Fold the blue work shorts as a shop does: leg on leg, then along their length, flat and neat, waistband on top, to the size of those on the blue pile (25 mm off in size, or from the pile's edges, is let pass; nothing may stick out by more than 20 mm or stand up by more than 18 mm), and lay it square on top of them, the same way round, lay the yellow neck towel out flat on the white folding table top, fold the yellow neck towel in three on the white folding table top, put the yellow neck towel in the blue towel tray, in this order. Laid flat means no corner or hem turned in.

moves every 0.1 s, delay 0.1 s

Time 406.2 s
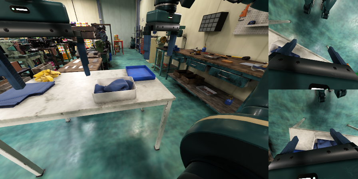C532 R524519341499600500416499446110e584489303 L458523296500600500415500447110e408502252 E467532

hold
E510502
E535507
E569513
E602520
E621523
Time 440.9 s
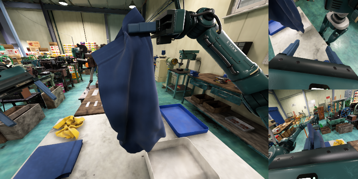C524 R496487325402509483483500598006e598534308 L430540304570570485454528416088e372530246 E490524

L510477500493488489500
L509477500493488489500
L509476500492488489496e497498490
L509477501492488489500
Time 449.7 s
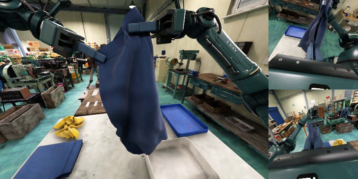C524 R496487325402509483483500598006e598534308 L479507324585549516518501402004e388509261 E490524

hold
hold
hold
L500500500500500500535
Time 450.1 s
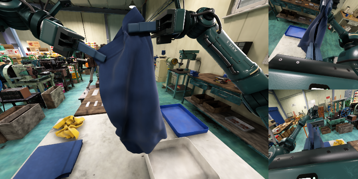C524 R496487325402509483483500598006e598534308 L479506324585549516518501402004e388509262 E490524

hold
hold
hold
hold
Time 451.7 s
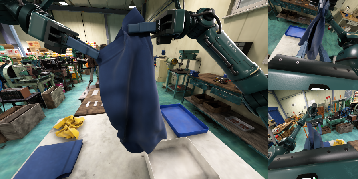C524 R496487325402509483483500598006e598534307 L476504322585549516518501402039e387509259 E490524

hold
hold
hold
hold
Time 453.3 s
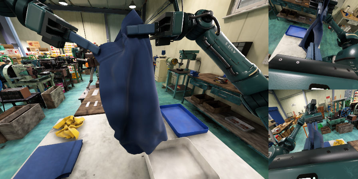C524 R495489324402509483483500599006e598535308 L476499322584552516518501402002e390506260 E490524

R490510498 L503470500500500504500
R490509498 L503470500500500504500
R491509498 L503470500499500505500
R491510498 L503470500499500505500
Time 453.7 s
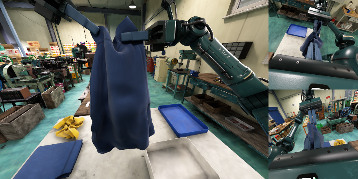C524 R491493324402509483483500598006e597536309 L477489322581557515518501402002e398498262 E490524

R491510498 L503471500499500504500
R491509499 L502474501500500504500
R494505499 L501483501
L501493500500500501500
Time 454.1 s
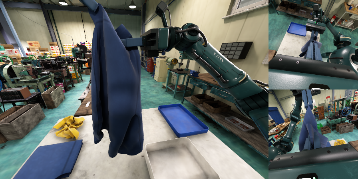C524 R488497323402509483483500599006e596538309 L478477322577563514517500402002e410491265 E490524

hold
hold
hold
hold
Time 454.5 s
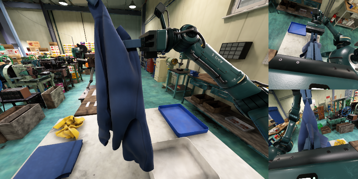C524 R487497323402509483483500599006e595538310 L478474322576564514517501401002e413490266 E490524

hold
R500501500500500500540
R500501500500500500540
R500500500500500500540
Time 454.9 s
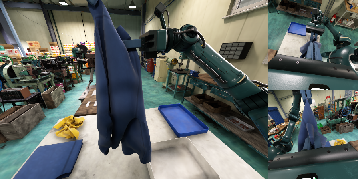C524 R487498323402509483483500599013e595538310 L478474322576564514517501401002e413490265 E490524

R500500500500500500533
hold
R500500499
hold
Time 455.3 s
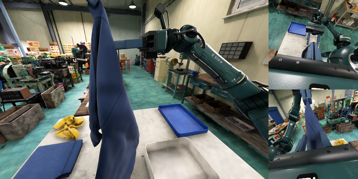C524 R487498323402509483483500599049e596538310 L478474322576564514517501402002e413490265 E490524

hold
hold
hold
hold
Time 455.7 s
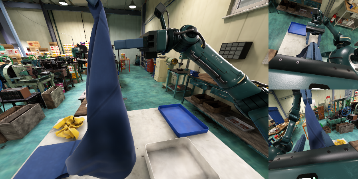C524 R487498323402509483483500599055e596538310 L478474322576564514517501402002e413490265 E490524

R516500502 L498499500
R532501505 L497498500
R544503506 L497497500e500497497
R545504505 L497497500
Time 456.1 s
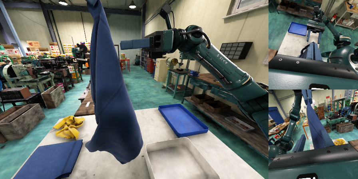C524 R493498324402509483483500599055e599540307 L477474323576564514517501402002e413490265 E490524

R541505504 L496497500
R534506504500500499500 L495498500
R526509503497502494500 L495498500
R520513501494504489500 L495497499
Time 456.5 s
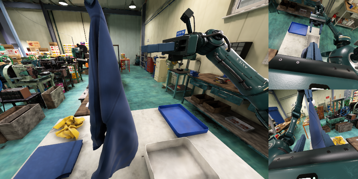C524 R510500326402509483483500599055e608544301 L476473323576564514517501401002e413490265 E490524

R517518499492506486500 L496497498
R515524499491506485500 L496498498
R514528499491506485500 L496498499
R513532499491506485500 L495498499
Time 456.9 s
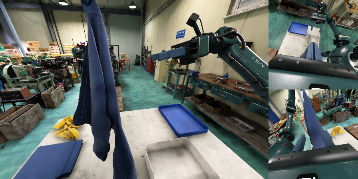C524 R517506326403523488490511599055e614542295 L474472322576564514517501402002e413490265 E490524

R513534497492506486500 L495498499
R513536497492506486500e511497485 L495498498
R513539497492506485500 L496498499
R513539497492506485500 L496498499
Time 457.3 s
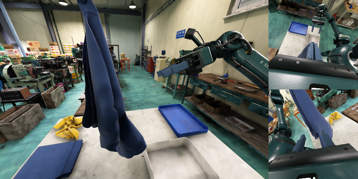C524 R523521325410543493504525597055e618541290 L472472322576564514517501402002e412490264 E490524

R511541497492506486500 L497498500
R510543496492506485500 L496498499
R510544495492506485500 L496498499
R511544494492506485500 L496498499
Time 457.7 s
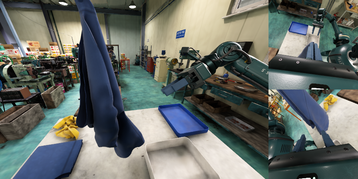C524 R528538324420560494519534592055e621542285 L471471322576564514517501402002e413489264 E490524

R510543495491506486500 L496498499
R508541495491506485500 L497499500
R506539495492506485500 L497499500
R505536496492507485500 L497499500
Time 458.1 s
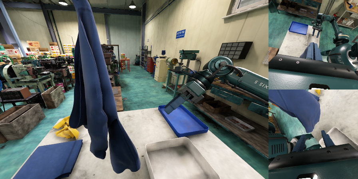C524 R532556322434575492535539585055e622544284 L469470321576564514517501401002e412489264 E490524

R503535497494509487500 L497499499
R501535497496512489500 L498499499
R499536497498513490500 L498499499
R497537497498513489500e498501503 L498499499
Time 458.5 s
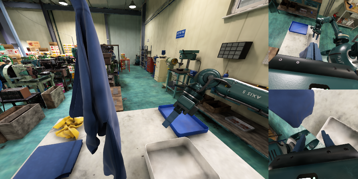C524 R533571320448585493552539576055e622545285 L468470321576564514517501402002e412489264 E490524

R494538496498513489500
R492538496498513489500 L498500500
R492537495498513490500 L498499499
R492537495498513490500 L498500499
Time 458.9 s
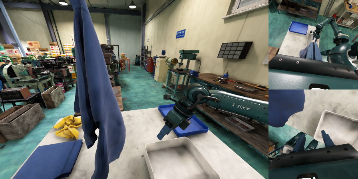C524 R531586319461592499571531563055e620546288 L467470321576564514517501402002e412489264 E490524

R492536496498513489500
R491536496498513489500 L499500500
R491535497498513489500 L498499500
R491534497498513490500
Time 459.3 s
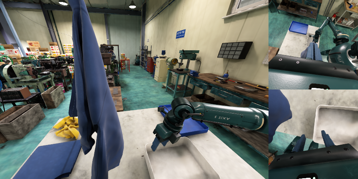C524 R527602317476597502586521547055e613550296 L467470321576564514517501402002e412490264 E490524

R492531496498513490500 L499499499
R493528495498513490500
R494525496498513489500 L499500499
R495522496498512490500
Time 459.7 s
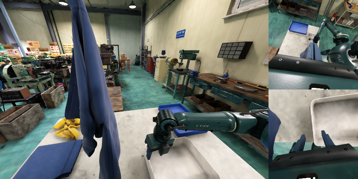C524 R524615315491600502595508530055e603555304 L466470321576564514517501402002e411490264 E490524

R498514497499508494500e485503509 L499499500
hold
R500500500
hold
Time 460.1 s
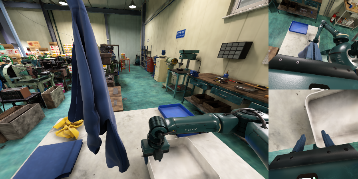C524 R523621314501600500598499518055e597557308 L466470321576564514517501402002e411490264 E490524

hold
E504502
E519508
E537515
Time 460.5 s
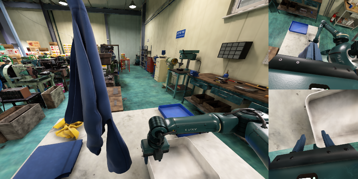C524 R523621314500600500598499518055e597557308 L466470321576564514517501402002e411490264 E490524

E543518
E533513
hold
hold
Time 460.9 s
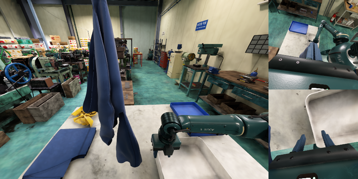C527 R535620310500600500600500504055e608555294 L480469325577564502502501400002e418488277 E499527

hold
hold
hold
hold
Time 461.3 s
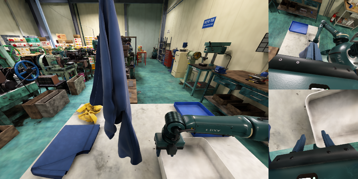C528 R537620309500600500600500501055e610555291 L483468326577564501500501400002e419488279 E500528

hold
hold
hold
R499511501499500500494
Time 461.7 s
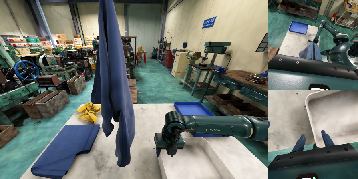C528 R537620309500600500600500501055e610555291 L483468326577564501500501400002e419488279 E500528

R498522501499500500489
R497528501
R498528502501500500493
R498528502
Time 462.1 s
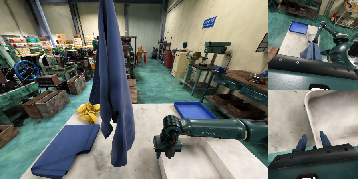C528 R537627310500600499600500501044e608559291 L483468326577564501500501400002e419488279 E500528

R498526502
R499517500
R500507500
hold
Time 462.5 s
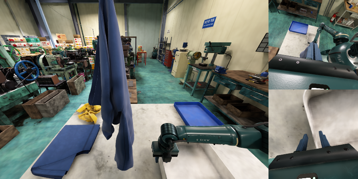C528 R536637310501600500600499501038e606564292 L483468326577564501500501400002e419488279 E500528

hold
hold
R500499500500500500461
hold
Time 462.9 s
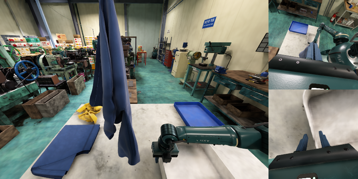C528 R536637310501600500600499501038e606564292 L483468326577564501500501400002e419488279 E500528

hold
hold
hold
hold
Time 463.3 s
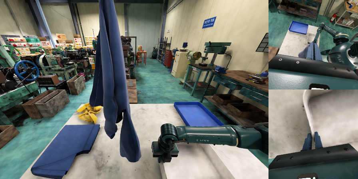C528 R536637310501600500600499501006e606564292 L483468326577564501500501400002e419488279 E500528

hold
hold
hold
R509500499
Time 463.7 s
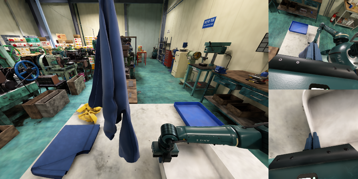C528 R536637310500600500600500501002e606564292 L483468326577564501500501400002e419488279 E500528

R518500499
R525500500
R526501500
R528500501e518491483
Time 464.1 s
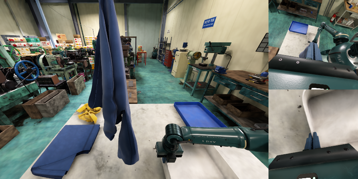C528 R542637310500600500600500501002e611563288 L483468326577564501500501400002e419488279 E500528

R530500501
R533500500
R533501499
R535500499
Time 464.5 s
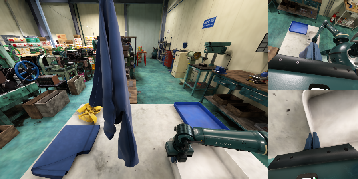C528 R554638311500600500600500501002e619560280 L483469326577564501500501400002e418488279 E500528

R537500499
R538500499
R537500499
R537500500
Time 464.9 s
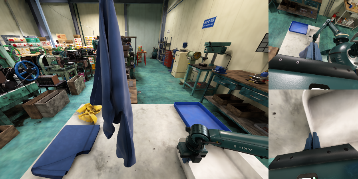C528 R567638310500600500600500502002e626557269 L483469326577564501500501400002e418488279 E500528

R536500501
R536500500
R534500499
R533499499
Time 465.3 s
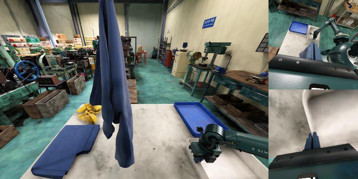C528 R584638310500600500600500502002e631554259 L483469326577564501500501400002e418488279 E500528

R530499499
R528499500
R527499500
R524500500
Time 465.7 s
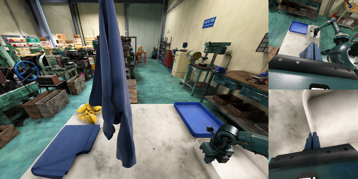C528 R597638310500600500600500501002e633552252 L483469326577564501500501400002e418488279 E500528

R520500500
R512500501
hold
hold
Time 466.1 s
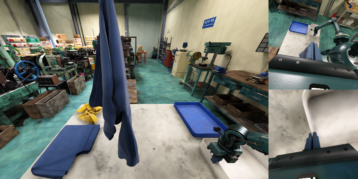C528 R605638310500600500600500501002e634551249 L483469326577564501500501400002e418488279 E500528

hold
hold
R500500500500500500536
hold
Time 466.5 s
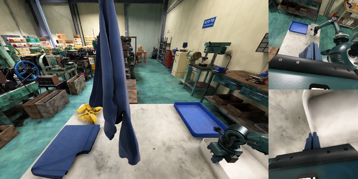C528 R605638311500600500600500501002e634551249 L483469326577564501500501400002e418488279 E500528

hold
hold
hold
hold
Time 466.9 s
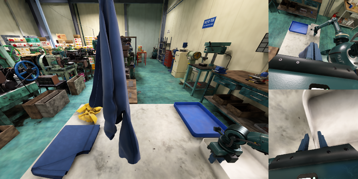C528 R605638311500600500600500501034e634551249 L483469326577564501500501400002e418488279 E500528

hold
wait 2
R499485499500500500505
R499471499500500500511
R498463499
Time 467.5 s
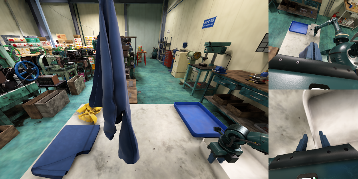C528 R605638310500600500600500501040e634551248 L483469326577564501500501400002e418488279 E500528

R498464500500500500505
R498464501
R499466501
R499479500
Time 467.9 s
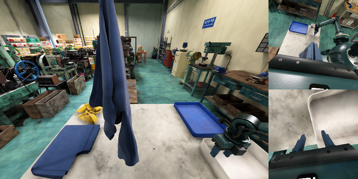C528 R605622310500600500600500501055e635548244 L483469326577564501500501400002e418488279 E500528

R499492500
hold
hold
hold
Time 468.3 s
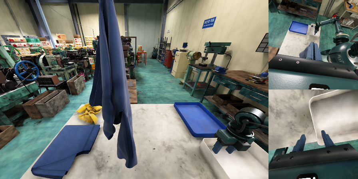C528 R604615311500600500600500501055e635547243 L483469326577564501500501400002e418488279 E500528

E500505
E500520
E500533
E500534
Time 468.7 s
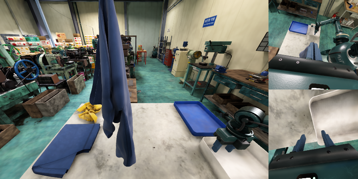C529 R604615311500600500600500501055e635547243 L483469326577564501500501400002e418488279 E500529

hold
hold
hold
hold
